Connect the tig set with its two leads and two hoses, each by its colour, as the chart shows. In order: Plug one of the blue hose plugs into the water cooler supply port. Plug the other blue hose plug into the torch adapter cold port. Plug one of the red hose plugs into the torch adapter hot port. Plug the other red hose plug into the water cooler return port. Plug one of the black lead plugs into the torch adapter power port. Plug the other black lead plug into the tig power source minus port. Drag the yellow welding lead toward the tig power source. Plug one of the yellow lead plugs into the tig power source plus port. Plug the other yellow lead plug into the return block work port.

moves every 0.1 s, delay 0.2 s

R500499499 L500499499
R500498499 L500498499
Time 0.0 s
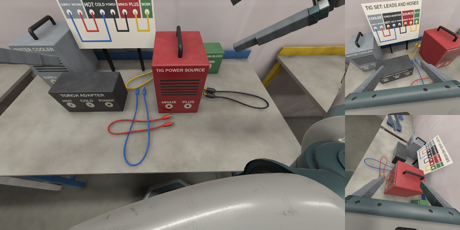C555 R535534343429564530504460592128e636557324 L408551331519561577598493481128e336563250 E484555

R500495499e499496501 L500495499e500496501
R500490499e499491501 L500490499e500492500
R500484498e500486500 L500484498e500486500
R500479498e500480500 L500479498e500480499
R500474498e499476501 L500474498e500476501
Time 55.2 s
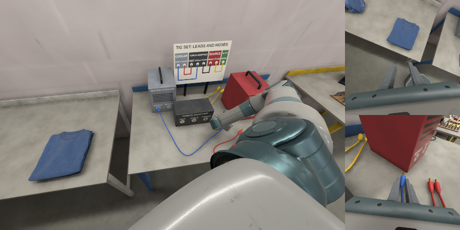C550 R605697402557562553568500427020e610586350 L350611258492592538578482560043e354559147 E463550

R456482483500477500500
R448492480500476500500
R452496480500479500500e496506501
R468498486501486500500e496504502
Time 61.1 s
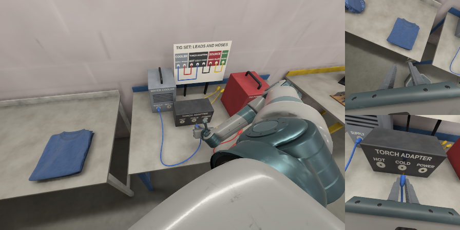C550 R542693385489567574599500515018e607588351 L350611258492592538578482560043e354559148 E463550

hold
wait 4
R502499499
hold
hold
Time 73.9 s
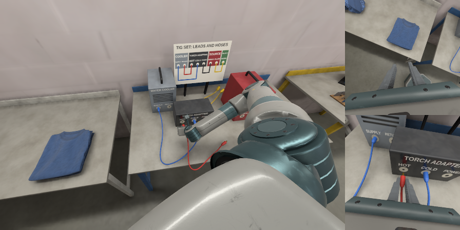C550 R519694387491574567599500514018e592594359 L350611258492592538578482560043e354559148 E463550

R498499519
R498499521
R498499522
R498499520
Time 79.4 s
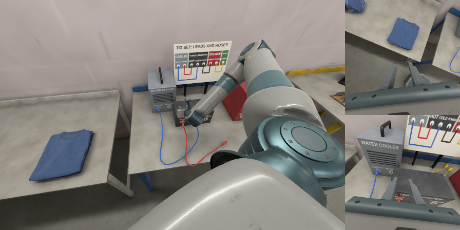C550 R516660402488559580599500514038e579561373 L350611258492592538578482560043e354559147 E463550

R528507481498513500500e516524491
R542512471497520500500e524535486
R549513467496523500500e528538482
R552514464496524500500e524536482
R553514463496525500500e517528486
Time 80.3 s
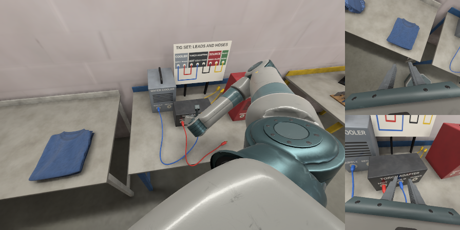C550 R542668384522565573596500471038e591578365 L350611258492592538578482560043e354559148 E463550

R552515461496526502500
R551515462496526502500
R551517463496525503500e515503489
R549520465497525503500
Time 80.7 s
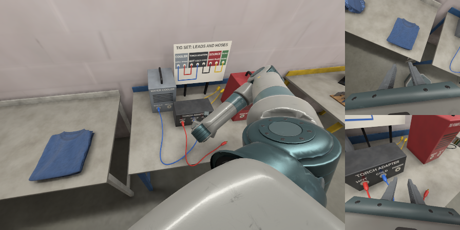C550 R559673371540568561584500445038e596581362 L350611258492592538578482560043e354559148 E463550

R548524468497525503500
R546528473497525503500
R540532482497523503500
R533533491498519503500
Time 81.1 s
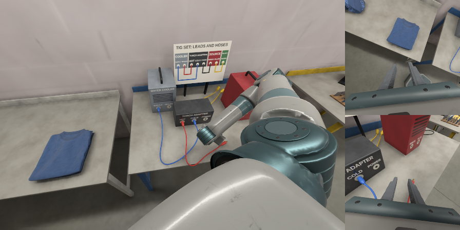C550 R574680360552572546565501424038e602581358 L350611258492592538578482560043e354559148 E463550

R521525496498513502500
R511514498
R504505499
hold
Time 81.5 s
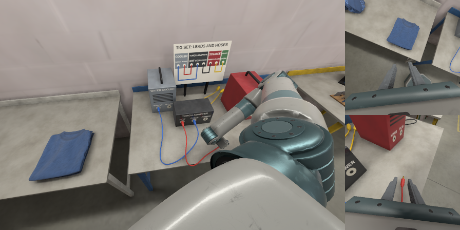C550 R584690357559574532548500412038e603582356 L350611258492592538578482560043e354559148 E463550

hold
hold
R505511501500500501500
R509524503499500503500
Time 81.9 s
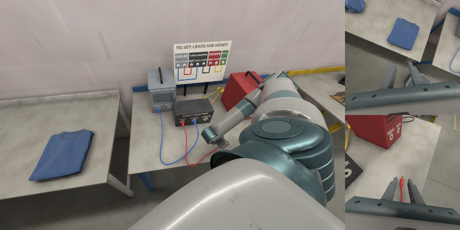C550 R585690357559574531547500412038e604582356 L350611258492592538578482560043e354559148 E463550

R512533504499501503500
R511535505499501504500
R508532503e492511501
R505526501499500502500
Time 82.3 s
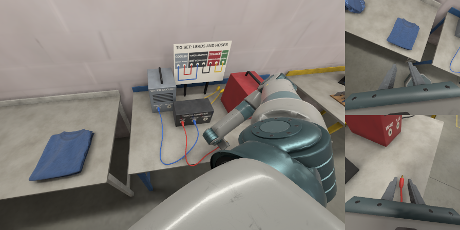C550 R588699358557576530546500411038e603585356 L350611258492592538578482560043e354559148 E463550

R502517500
hold
hold
R501500499500500500463
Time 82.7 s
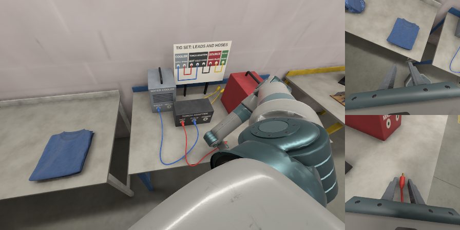C550 R589707359556577530546500411038e601588356 L350611258492592538578482560043e354559148 E463550

hold
hold
hold
hold
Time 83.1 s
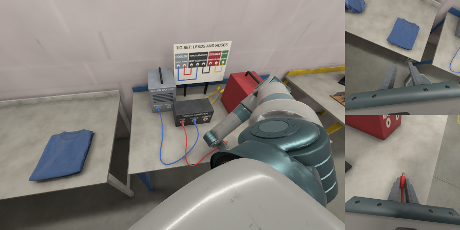C550 R589707359556577529546500411018e601588356 L350611258492592538578482560043e354559148 E463550

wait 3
R498483502500499500500
R492465504499497500500
R477453511497492499500
R463452517495486497500
R451454523493482495500
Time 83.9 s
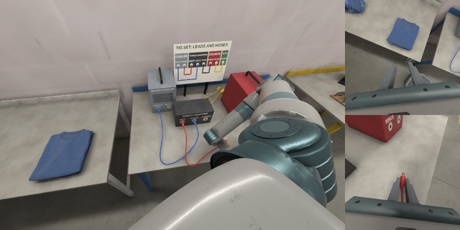C550 R586698360555578530549499413018e604583356 L350611258492592538578482560043e354559148 E463550

R447455526493481494500e478489518
R445456527493481494500
R445456526493481494500
R446456526494481493500
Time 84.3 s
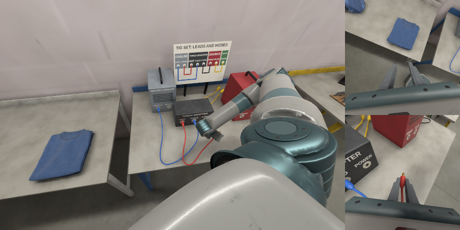C550 R570684368553578535566489425018e599579361 L350611258492592538578482560043e354559148 E463550

R445457525494480493500
R443462525494480493500
R439467524494480492500e451493523
R434476521495480492500e443495524
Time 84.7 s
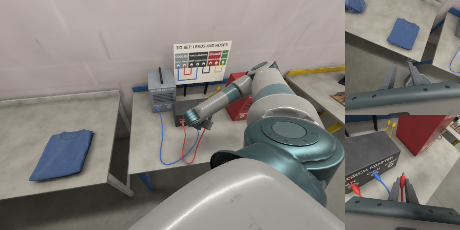C550 R549669378549576542581477446018e589576367 L350611258492592538578482560043e354559148 E463550

R430483519496480492500
R429489517496480492500
R428492516497481492500
R429493516497480492500
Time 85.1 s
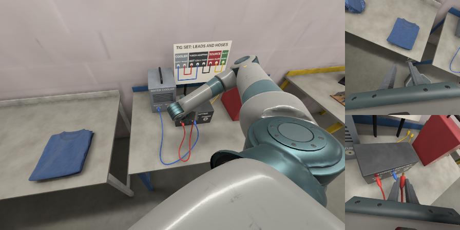C550 R529663384547574547587468464018e570574374 L350611258492592538578482560043e354559148 E463550

R430494520498480492500
R435495529498480492500
R443499540499480491500e449492503
R456511549499481492500
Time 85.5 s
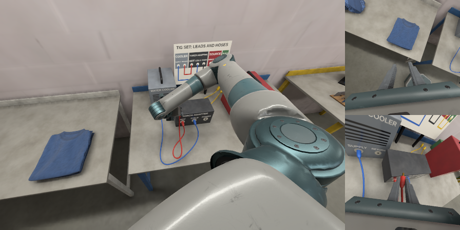C550 R506661390543571555589458485018e549575377 L351611257492592538578482560043e355559147 E463550

R468526551499482493500
R481543546500485494500
R490554537500487496500
R496557528501490497500
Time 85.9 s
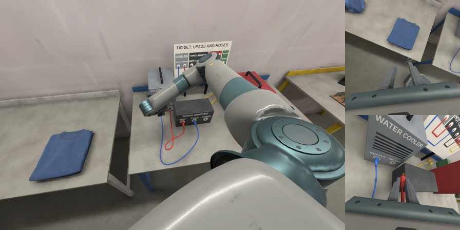C550 R493668406538568562586449503018e538575377 L351611257492592538578482560043e355558147 E463550

R498552520501492498500
R500535513
R501519507500497500500
hold
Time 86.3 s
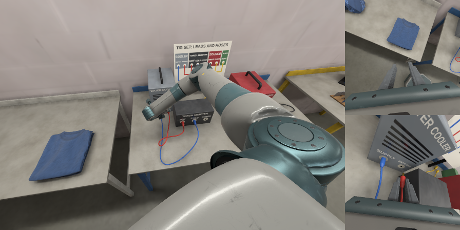C550 R491686415535566566583445510018e532585374 L351611257492592538578482560043e355558147 E463550

hold
hold
hold
hold
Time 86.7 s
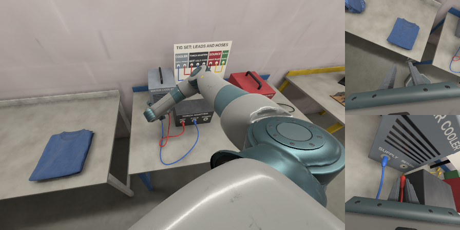C550 R491687415534567566583446511018e533586374 L351611257492592538578482560043e355558147 E463550

R503504504
R506508508500499499500
R508512512
R509513513
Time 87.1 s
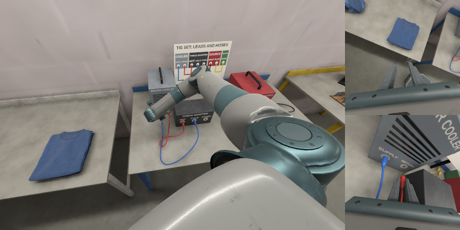C550 R492688416534566566583446511018e533587374 L351611257492592538578482560043e355558147 E463550

R509513513
R508513513
R505509516501499500500
R502504519
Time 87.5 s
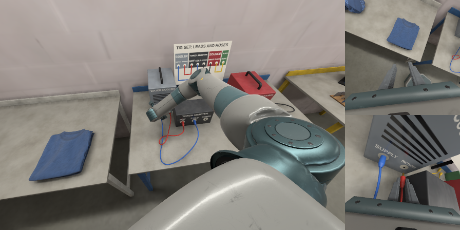C550 R495693421534566567583445512018e533589373 L351611257492592538578482560043e355558147 E463550

R499500520
R498499520500500501500e492499500
R498499520
R498499520
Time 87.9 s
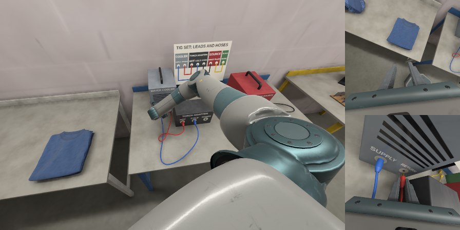C550 R494694427534566567583445512018e532590372 L351611257492592538578482560043e355558147 E463550

R499499522
R499500522
R499500519
R500500514
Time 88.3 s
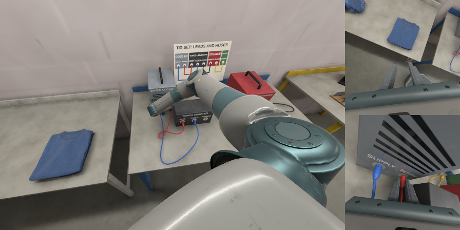C550 R493694433535567566583445512018e529590374 L351611258492592538578482560043e355559149 E463550

R501500506
R502500499
R503500497
R502500496
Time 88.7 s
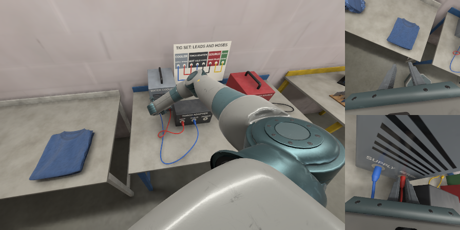C550 R493694433535567566583445512018e529590373 L350611258492592538578482560043e354560149 E463550

hold
hold
hold
hold
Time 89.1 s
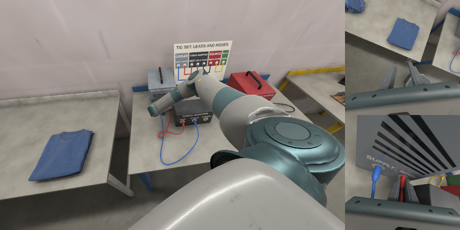C550 R494694431534566567583445512018e531589372 L351611257492592538578482560043e355558147 E463550

hold
R502499497500500500511
hold
R502499498
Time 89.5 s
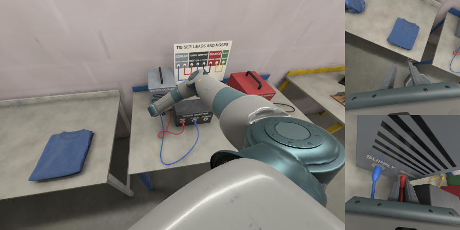C550 R494694431534566567583445512029e531589372 L351611257492592538578482560043e355558147 E463550

hold
R501498497
R497490487
R493480476
R489467470
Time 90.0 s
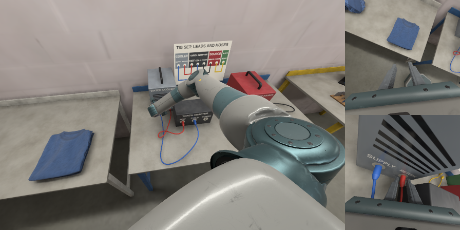C550 R494693430534566567583445512029e531589373 L351611257492592538578482560043e355558147 E463550

R489457472500500500514
R491446485e503467510
R495439498e506460511
R497435509
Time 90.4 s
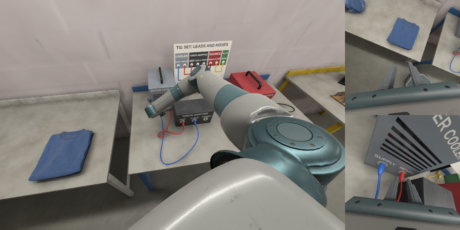C550 R490683422533566568583446512042e533582375 L351611257492592538578482560043e355558147 E463550

R499433513
R499432515
R500431515
R499432515
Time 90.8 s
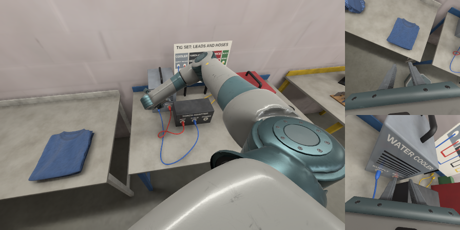C550 R489662424533566568583445512043e537567378 L351611257492592538578482560043e355558147 E463550

R500433514
R499433514
R500434514e507462500
R499439513 Le499504502
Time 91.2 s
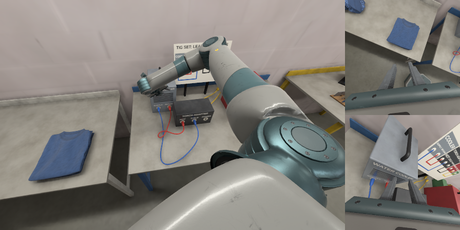C550 R488640429533566567583446512043e542555380 L351611257492592538578482560043e355558147 E463550

R500448511
R500465507
R501482503
hold
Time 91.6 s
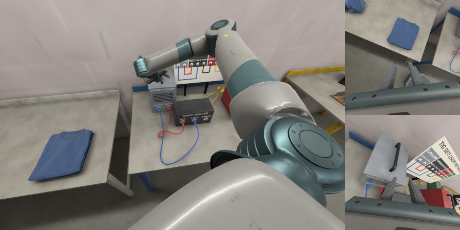C550 R487621433533566567583445512043e544544379 L351611257492592538578482560043e355559147 E463550

hold
hold
hold
B500498499
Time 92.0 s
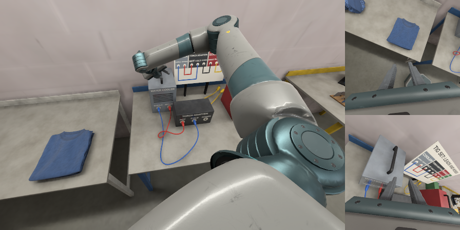C550 R487618434534566567583445512043e544544379 L351611257492592538578482560043e355559147 E463550

B501493496
B501486493
R504501502 B502477489
B502469484
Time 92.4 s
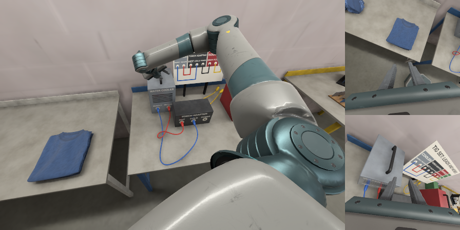C550 R487618434534566568583445512043e545544381 L351612258492592538578482560043e356559148 E463550

B503462480
B503455477
B504449474
B504444471
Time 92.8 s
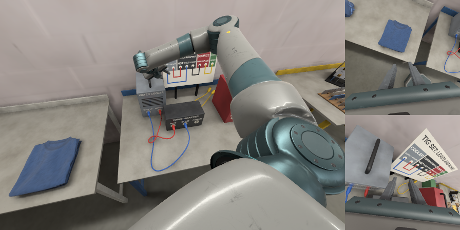C550 R488618434534566567583445512043e545544380 L351611258492592538578482560043e355559148 E463550

B504439468
B504434466
B504431464
B504429463
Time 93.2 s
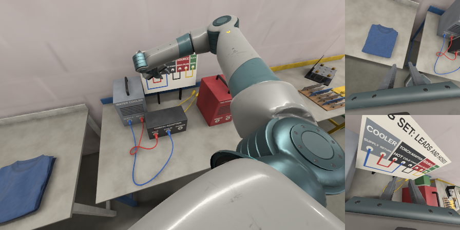C550 R488618434534566567583445512043e540544378 L351612258492592538578482560043e354559143 E463550

B504427462
B504426462
B504426462
B504428462
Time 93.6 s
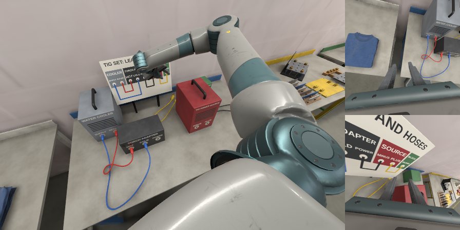C550 R487618434534566567583445512043e544544379 L351611257492592538578482560043e355559147 E463550

B504430463
B504432465
B504436467
B504440469
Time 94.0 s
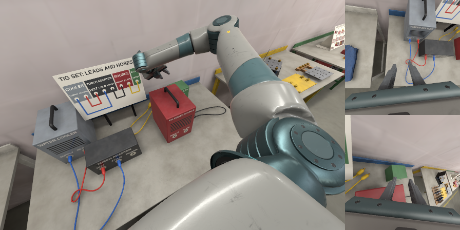C550 R487618433534566567583445512043e544543379 L351611257492592537578482560043e355559147 E463550

B504445471
B503451474
B503458478
B503465482
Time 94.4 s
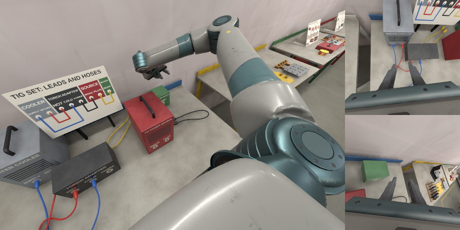C550 R487619433533566567583446512043e544543378 L351611257492592537578483560043e354559146 E463550

B502472486
B501480489
B501487493
hold
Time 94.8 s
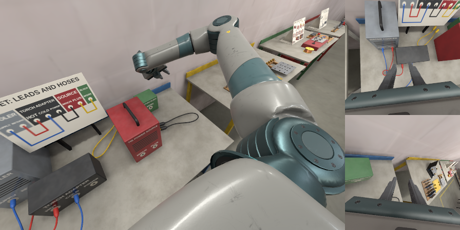C550 R487619433533566567583446512043e543543378 L350611257491592537578483561043e354559146 E463550

hold
hold
hold
hold
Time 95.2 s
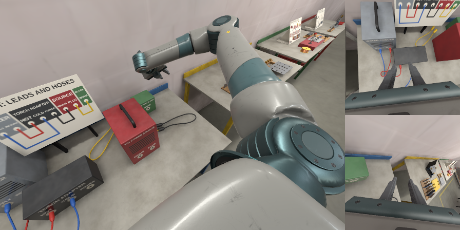C550 R487618434534566567583445512043e544544379 L351611257492592538578482560043e355559147 E463550

hold
hold
hold
hold
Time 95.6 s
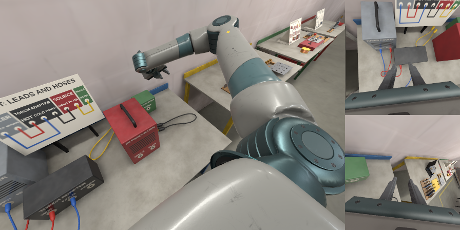C550 R487618434534566567583445512043e544544379 L351611257492592538578482560043e355559147 E463550

hold
E510500
E536500
E569500
